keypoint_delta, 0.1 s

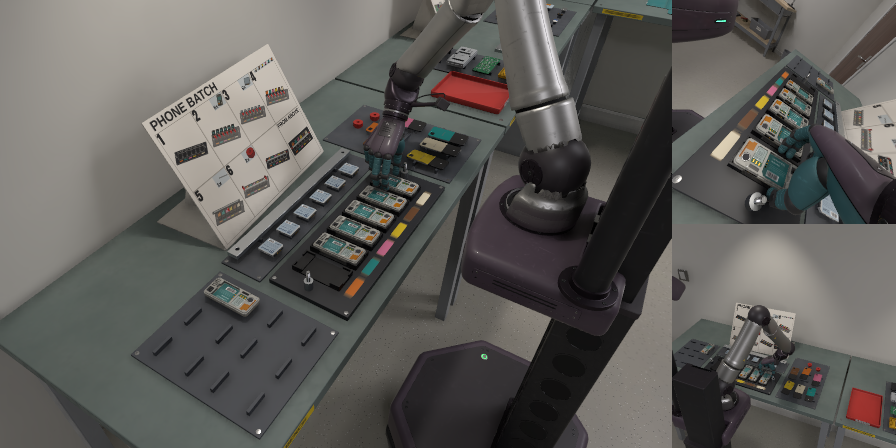R 130 715 966, 7 100 -4, -53 0 -85, 51, tips 15 13 125, 24 79 125, 6 80 125, -10 40 65, -22 39 58. Camera 737, 0 67 75, 100 0 0

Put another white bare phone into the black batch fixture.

R499500499503499504498499496t500500500i500499500m500506501r500500501l501500501
